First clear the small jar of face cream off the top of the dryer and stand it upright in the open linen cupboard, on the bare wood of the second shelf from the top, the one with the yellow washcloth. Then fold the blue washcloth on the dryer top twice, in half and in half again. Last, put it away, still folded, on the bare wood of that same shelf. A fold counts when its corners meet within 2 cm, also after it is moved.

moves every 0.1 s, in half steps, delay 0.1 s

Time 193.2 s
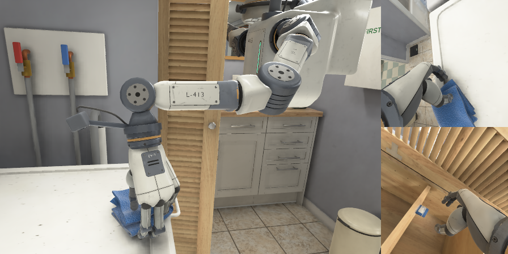C515 R461521535402510485515500401059t515510624i524584626m506583625r490540566l478539559e528452568 L475570347480594529448465578043t515482624i524424625m507424625r491460566l479461559e538511369

L492500503496500496500
L494506502496500498500
L498512502496500498500
L498514502
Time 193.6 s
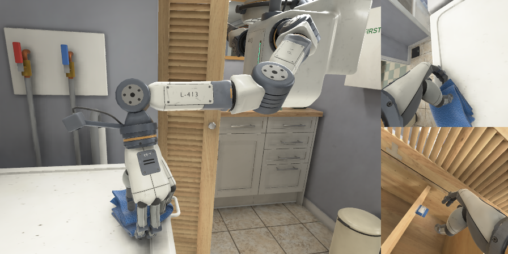C515 R461521535402510485515500401059t515510624i524584626m506583625r490540566l478539559e528452568 L473571347482595526447469579043t515482624i524424625m507424625r491460566l479461559e535512371

L498512502498500498500
L498508500
hold
hold
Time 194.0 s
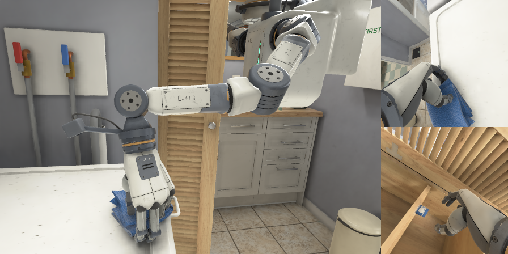C515 R461521535402510485515500401059t515510624i524584626m506583625r490540566l478539559e528452568 L473573347483595525447470579043t515482624i524424625m507424625r491460566l479461559e534512372

L500500502502498502500t500495500i500505500m500505500
L500502502506498504500
L498502502508498505500t500495500i500505500m500505500
L498502504508498505500t500496500i500505500m500505500
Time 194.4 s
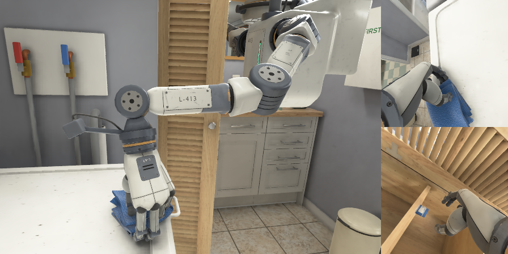C515 R461521535402510485515500401059t515510624i524584626m506583625r490540566l478539559e528452568 L473573348481594528447467578035t515478624i524428625m506428625r491460566l479461559e534512372

L498500504506500506500t500496500i500505500m500505500
L496500504506500506500i500505500m500505500
L496498504506500506500t500496500i500505500m500505500
L496498506t500496500i500505500m500505500
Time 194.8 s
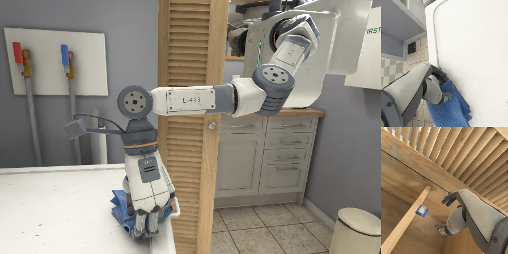C515 R461521535402510485515500401059t515510624i524584626m506583625r490540566l478539559e528452568 L472573349477592532448460575026t515475624i524434625m506434625r491460566l479461559e536513371

L496496504t500496500i500505500m500505500
L496496504t500495500i500505500m500506500
L496494504t499495500i500505500m500506500
L496494506t499495500i500506500m500506500
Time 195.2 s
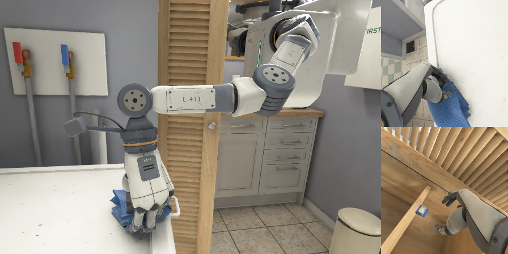C515 R461521535402510485515500401059t515510624i524584626m506583625r490540566l478539559e528452568 L471572350476591533448459575016t516471625i524440626m506439626r491460566l479461559e536513371

L498494504t499495500i500506500m500506500
L498496502t500494500i500506500m500507499
L498496500t500493500i500507500m500507499
L498496502i500507499m500508499
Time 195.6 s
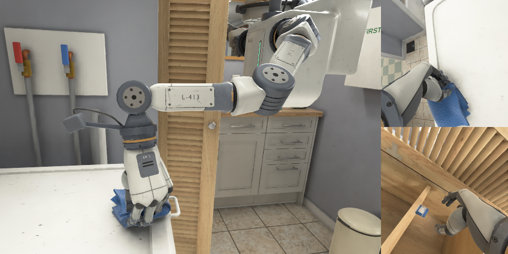C515 R461521535402510485515500401059t515510624i524584626m506583625r490540566l478539559e528452568 L471571351476591533448459575009t516469626i524445626m507444627r491460566l479461559e536512371

L500494502t499496499i499508498m499508499
L500490502t499489497i498506498m499506497
L498484500t500482495i497508497m499508495r500500499l500500499
L498478502t501475493i497510496m499510494r500500497l501500497
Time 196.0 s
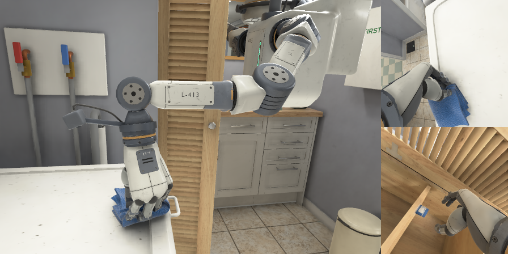C515 R461521535402510485515500401059t515510624i524584626m506583625r490540566l478539559e528452568 L471569351476591533448459575008t515470626i524448626m507447627r491460566l479461559e536512371

L498478502i497511496
L498482502r500500497
L498490500t501477493r500500497l501500498
L500496500l500500498
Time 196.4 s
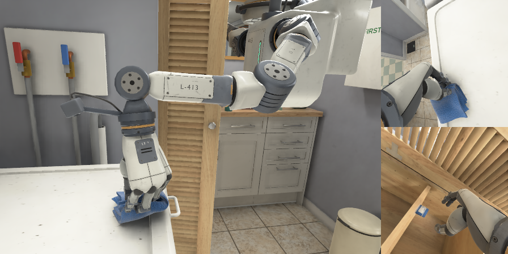C515 R461521535402510485515500401059t515510624i524584626m506583625r490540566l478539559e528452568 L470565351476591533448459575006t516468626i524448626m507446627r491460562l479461557e535511370

Lr499500497l500500498
Lr499500497l500500498
Ll500499498
Lr500499498l500499498
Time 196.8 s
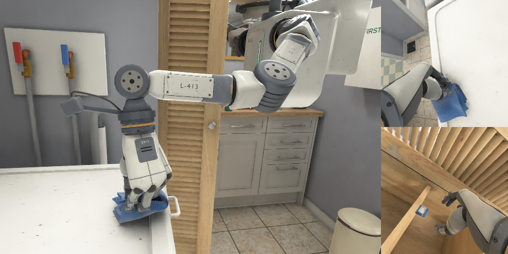C515 R461521535402510485515500401059t515510624i524584626m506583625r490540566l478539559e528452568 L470565351476591533448459575006t516468626i524448626m507446627r490460559l479460553e535511370

Lr500499498l500499498
Le499488492
Lr500499499l500499499
Rt500498500i500502500m500502500 Ll500499499e499484490
R504504500498500498500t500492500i500508500m500508500 L498496502500502500500r500498499
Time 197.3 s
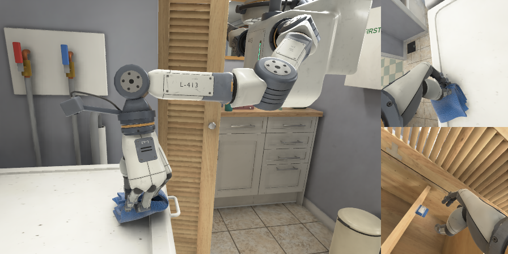C515 R461521535402510485515500401059t515510624i524584626m506583625r490540566l478539559e528452568 L470565352476591533448459575006t516468626i524448626m507446627r490459557l478459552e536508368

R510512501498502494500 L498488502498504502500
R522524502493504489500m500506500 L499476508498506506500
R532536503489506485500 L497464510497510508500
R543546505486508479500 L495454512493514511500
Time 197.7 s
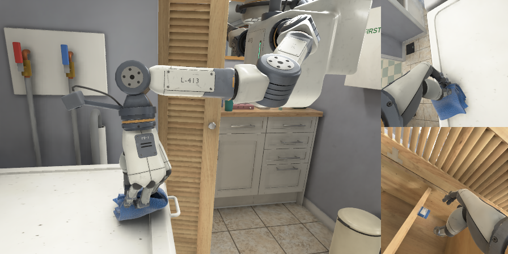C515 R463524535402514486514497401073t515503624i524591626m506591625r490540566l478539559e528453568 L470562352475591533451459577006t516468626i524448626m507446627r490458556l478458551e537507367

R550556504484510475500 L495448516491518511500
R554556502484510473500 L501446516489522511500
R558556501484510473500 L505448518489526511500
R560554501484512473500e501530510 L511454515487530511500
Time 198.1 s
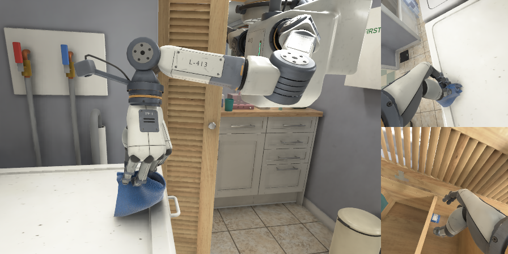C515 R473535536405530490505484401074t515502624i524591626m506592625r490540566l478539559e529458571 L469551355472591530465461585006t516468626i524448626m507447627r490458556l478459551e542505363

R560554501484512473500e501530510 L517460511487532511500
R562552501484512473500e503532510 L522466504489534511500
R562550501484512473500 L524474500493534511500
R564548499484512471500 L524480498495534512500
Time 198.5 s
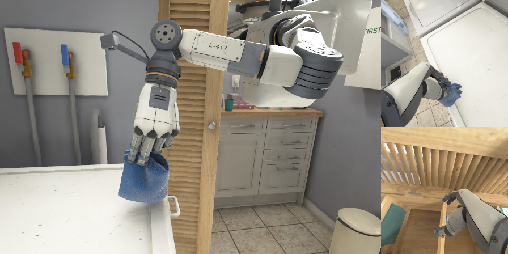C515 R486548537412547493492472404074t515502624i524591626m506592625r490540566l478539559e529465573 L473542358471592528489468594006t517468626i524448626m507447627r490458556l478459551e551501359

R566548499486512471500 L522486502497534512500
R566546497486512473500 L521490508499536510500
R566544497486512473500 L519494517501536510500
R568542497486512471500 L520500524503536508500
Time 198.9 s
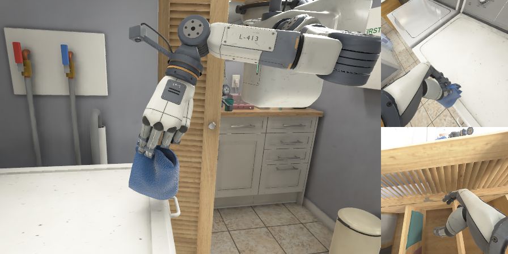C515 R503561536425565494475463410074t515502624i524591626m506592625r490540566l478539559e533474576 L478539359472590533520472594006t519468626i524448626m507448627r490458556l478459551e566493354

R568542495488512471500 L521504532502536506500
R570542492488512471500 L521510538502538506500
R569540490486514473500 L525516540504538506500
R567536487486514473500 L527524542504536504500
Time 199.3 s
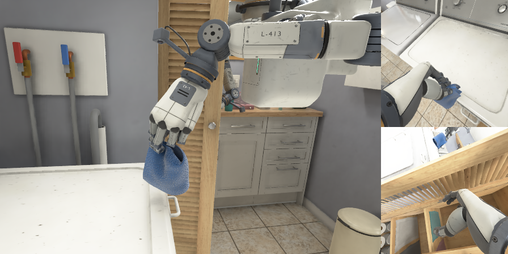C515 R518571535440579493459462417074t515502624i524591626m506592625r490540566l478539559e538481577 L483540367478588542546472584006t519468626i524448626m507448627r490458556l478459551e574486353

R569536484488512473500 L532530544506536504500
R567536481488512473500 L536536545506538504500
R566534477486514471500 L542542547508538503500
R562532473486514473500 L546548548510536503500t497476492
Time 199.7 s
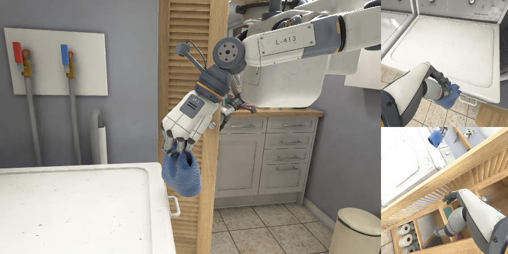C515 R532578532454588490445463425074t515502624i524591626m506592625r490540566l478539559e543487578 L490546375487586549566470569006t520468626i524448626m507449626r490458556l478459551e577481353

R562532469484514473500 L552554550510534505500
R559530463484514473500 L556560552511532507500
R553528458484514473500 L560564551513530509500
R546526452484514475500 L562564551513526509500
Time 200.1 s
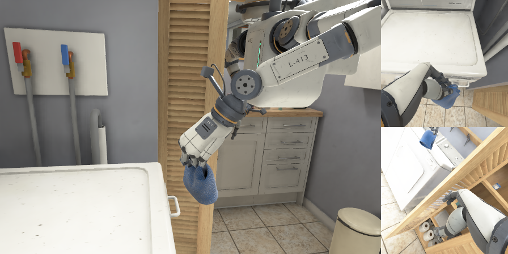C515 R546586525471594483430467436074t515502624i524591626m506592625r490540566l478539559e550494577 L501558387498582557582469547005t521469626i524448626m507449626r490458556l478459551e579477353

R542526448482514475500 L562564553513522511500
R531518457486510481500 L550548542511516509500
R516510473491506489500 L530528526506508506500
R509506483496502494500 L515518517502504504500
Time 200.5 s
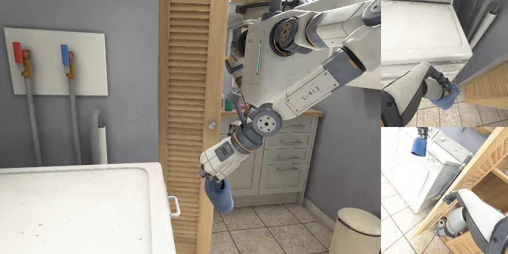C515 R556591514485595474420473447074t515502624i524591626m506592625r490540566l478539559e556501575 L514571398502576564591472530005t521469627i524448626m507450626r490458556l478459551e579481353

R507504487496502496500 L513514515502504502500
R507504485496504494500 L515512515504504502500
R507504485496504494500 L517514515504504502500
R505506486496502494500 L515514513504504504500
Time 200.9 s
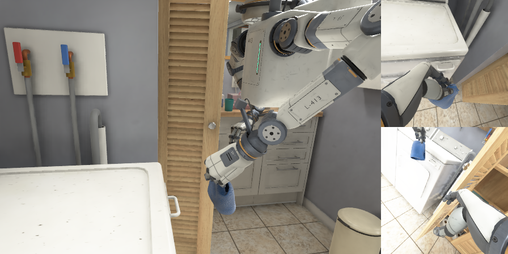C515 R558592511489595471417475450074t515502624i524591626m506592625r490540566l478539559e558503574 L517574401503575566592473527005t521469627i524448626m506450626r490458556l478459551e579483353

R505506486496502494500 L513514513
R507506481494504494500 L518518519502502504500
R511510461489508489500 L537532537505504508500e492526499
R513514439482512481500 L557548556507506511500e486540503
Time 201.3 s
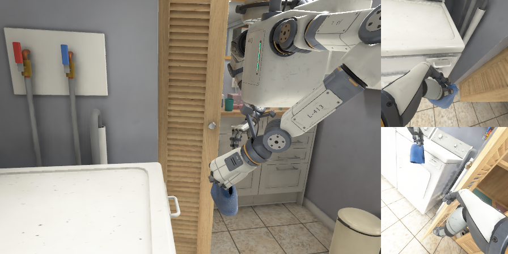C515 R559593507492594467415476453074t515502624i524591626m506592625r490540566l478539559e559506573 L521577404502573568594475524005t521469627i524448626m506450626r490458556l478459551e579486354

R508516427478514480500 L570560571507506513500
R502514422478514480500 L580564578507506513500
R494512420478512480500 L576554574505504514500
R488510423476512480500 L568546573503502514500
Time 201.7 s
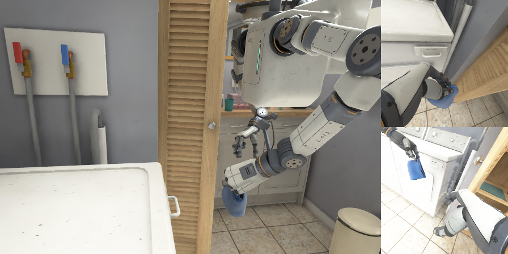C515 R561597489502588452407484466074t515502624i524591626m506592625r490540566l478539559e565516567 L535589420498569572597483519005t522469626i524448626m506450626r490458556l478458551e576501356

R478512426476512480500 L566544575499500512500
R470512430478512480500 L562540573497500512500
R467512436480512480500 L558536570495502512500
R470510450485510483500 L549530558493502513500
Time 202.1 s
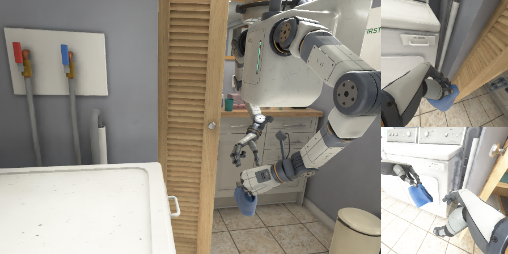C515 R557599474509578439403492476075t515502624i524591626m506592625r490540566l478539559e566523562 L548598434492569572598492519005t522468626i524448626m506450626r490458556l478458551e578513362

R475508466489506489500 L536524543495502508500
R482504481493504493500 L522514526496502506500e504528522
R491502493 L509506511
hold
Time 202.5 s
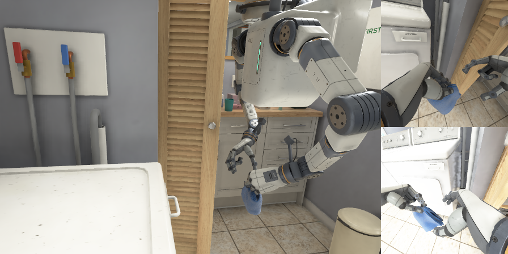C515 R552600466513571431402500481075t515502624i524591626m506592625r490540566l478539559e565528558 L556603444487571570598500518005t522468626i524448626m506450626r490458556l478458551e581523369

hold
R500500500
hold
hold
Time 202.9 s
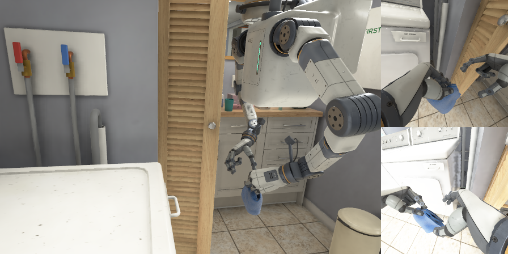C515 R552600466513571431402500481075t515502624i524591626m506592625r490540566l478539559e565528557 L556603444487571570598500518005t522468626i524447626m506450626r490458556l478458551e581523369

hold
hold
hold
hold
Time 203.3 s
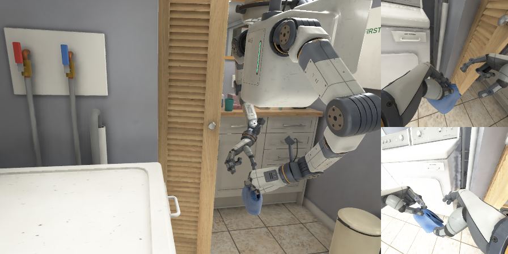C515 R552600466513571431402500481075t515502624i524591626m506592625r490540566l478539559e565528557 L556603444487571570598500518005t522468626i524447626m506450626r490458556l478458551e581523369

hold
hold
hold
hold
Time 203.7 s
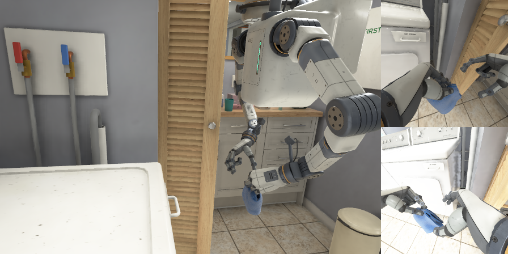C515 R552600466513571431402500481075t515502624i524591626m506592625r490540566l478539559e565528557 L556603444487571570598500518005t522468626i524447626m506450626r490458556l478458551e581523369

hold
hold
hold
hold
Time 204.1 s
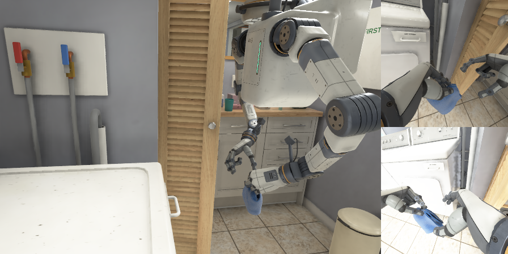C515 R552600466513571431402500481075t515502624i524591626m506592625r490540566l478539559e565528557 L556603444487571570598500518005t522468626i524447626m506450626r490458556l478458551e581523369

hold
R500500500498500500500
hold
hold
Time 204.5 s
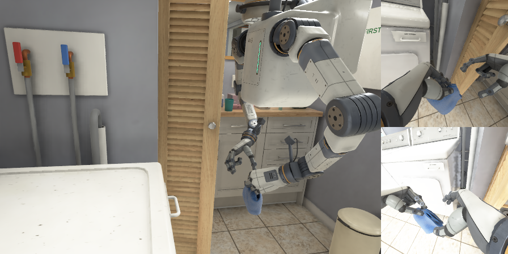C515 R552600466513571430402500481075t515502624i524591626m506592625r490540566l478539559e565528557 L556603444487571570598500518005t522468626i524447626m506450626r490458556l478458551e581523369

hold
hold
hold
hold
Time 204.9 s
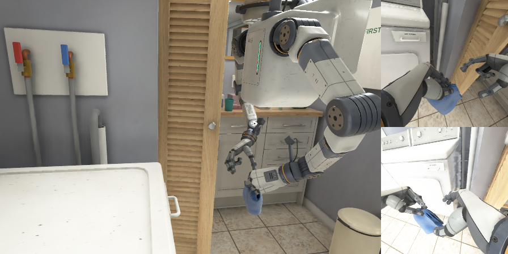C515 R552600466513571430402500481075t515502624i524591626m506592625r490540566l478539559e565528557 L556603444487571570598500518005t522468626i524447626m506450626r490458556l478458551e581523369

hold
hold
R502504500498500498500
R506510502494500498500
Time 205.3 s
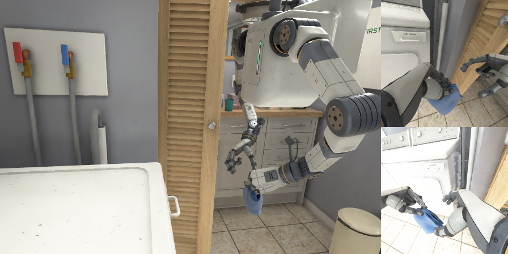C515 R552600466513571430402500481075t515502624i524591626m506592625r490540566l478539559e565528557 L556603444487571570598500518005t522468626i524447626m506450626r490458556l478458551e581523369

R508518503486500497500
R510526503482500497500
R512528503480500496500
R512526503480500496500
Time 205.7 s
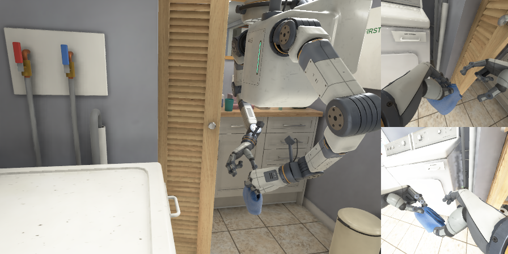C515 R553604466514564424402500481075t515502624i524591626m506592625r490540566l478539559e562530555 L556603444487571570598500518005t522468626i524447626m506450626r490458556l478458551e581523369

R510520503484500495500
R506512502490500497500
hold
hold
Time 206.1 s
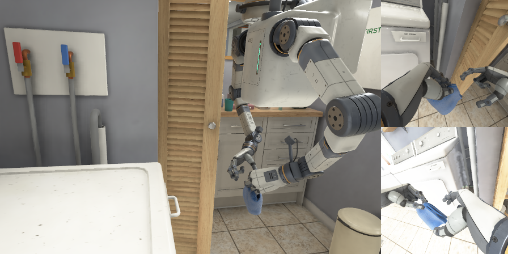C515 R555608466516553417402500481075t515502624i524591626m506592625r490540566l478539559e559534551 L556603444487571570598500518005t522468626i524447626m506450626r490458556l478458551e581523369

R500500502500500500500
hold
hold
R498504496t500507500i500496500m500495500
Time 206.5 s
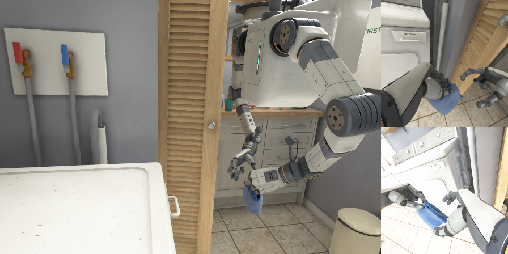C515 R555608466516553417402500481075t515502624i524591626m506592625r490540566l478539559e559534551 L556603444487571570598500518005t522468626i524447626m506450626r490458556l478458551e581523369

R497508490
R495514482i500496500m500495500
R492518479500502500500t500506500i500495500m500495500
R494518476t500505500m500495500
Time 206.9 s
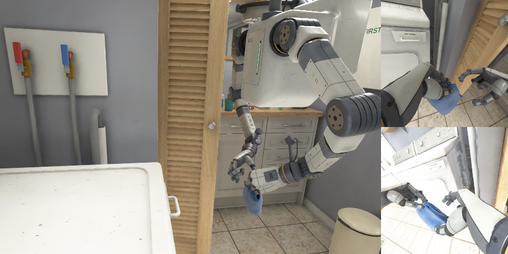C515 R555609464516553417402500481064t515508624i524588626m506587625r490540566l478539559e559536549 L556603444487571570598500518005t522468626i524447626m506450626r490458556l478458551e581523369

R498518476t500505500i500495500m500495500
R500516478t500504500i500495500m500495500
R502514478t500504500i500495500m500495500
R504514478t500504500i500495500m500495500
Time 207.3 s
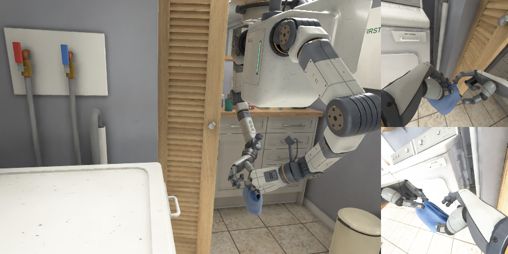C515 R554614458515553416402500482052t515514624i524581626m506580625r490540566l478539559e560540542 L556603444487571570598500518005t522468626i524447626m506450626r490458556l478458551e581523369

R504514480t500504500i500495500m500495500
R505510484t500503500i500495500m500495500
R503506490t500503500i500495500m500495500
R502504496t500503500i500494500m500495500
